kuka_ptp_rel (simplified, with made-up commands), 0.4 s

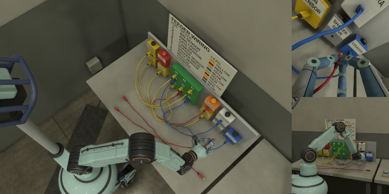R joints 52 44 107 -47 -55 97, 490 -448 91, 90 -25 -36, -16 -95 26, 5, tips 0 -14 146, 5 2 141, -6 10 145. Torso joints 280. Base. Camera 96 -373 1343, 28 28 -92, 63 -78 -5

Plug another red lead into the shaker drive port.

PTP_REL {A1 -3.19, A2 4.30, A3 -6.23, A4 -4.38, A5 -1.08, A6 3.46}
GRIP(0.0)
SET_thumb({thumb_x 0.0, thumb_y -1.9, thumb_z 1.9})
SET_index({index_x 3.6, index_y 2.5, index_z 2.9})
SET_middle({middle_x -3.2, middle_y 0.9, middle_z 2.8})
